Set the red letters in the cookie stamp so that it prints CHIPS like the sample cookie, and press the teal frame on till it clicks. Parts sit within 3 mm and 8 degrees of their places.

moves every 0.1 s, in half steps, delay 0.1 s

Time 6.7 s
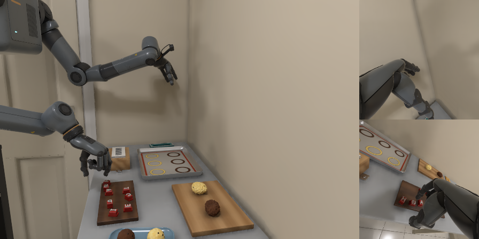C512 R434590449499600500600501492032t517510624i526573625m506544575r487540567e350514388 L495520574539591511492515402096t517513622i529394623m506393625r482393621e389512549

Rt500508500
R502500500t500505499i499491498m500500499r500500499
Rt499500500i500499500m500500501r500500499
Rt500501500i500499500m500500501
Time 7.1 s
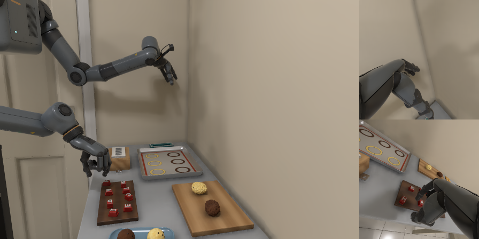C512 R434590449500600500600500492018t517521623i525567624m506544574r487540567e350514389 L495520574539591511492515401096t517513622i529394623m506393625r482393621e389512549

R500498500t500512498i499492498m500500498r500500498
R504486503t500501500i500501500m500500499r500500501
R509474505t500500501i500504501r500500501
R530472515t500495501m500500501
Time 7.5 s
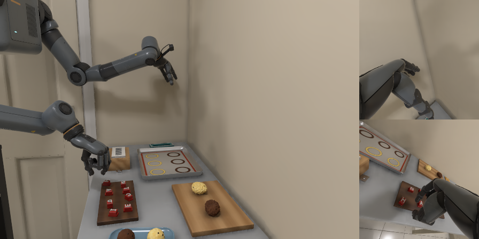C512 R434588450500600500600500492012t517526623i525565624m506544574r487540566e350514389 L494520574539591511492515402096t517513622i529394623m506393625r482393621e389512549

R549478524m500500501
R555496527i500501500
R549514524
R534520517e533510519
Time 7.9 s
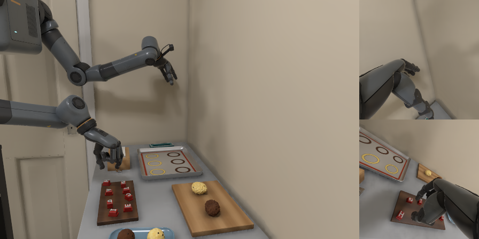C512 R445586454499600500600501492018t517522624i526570625m506544575r487540567e357517392 L495520574539591511492515402096t517513622i529394623m506393625r482393621e389512549

R515520508e519504509
R502514500
R498508500
hold
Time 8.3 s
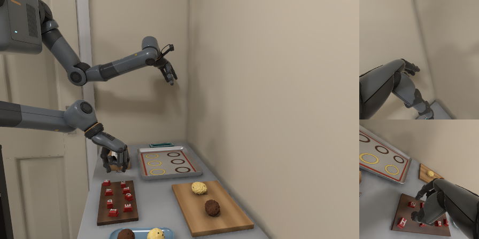C512 R448589456499600500600501492018t517522623i526570625m506544575r487540567e362518396 L495520574539591511492515402096t517513622i529394623m506393625r482393621e389512549

hold
hold
R512508498500502498500
R521518495
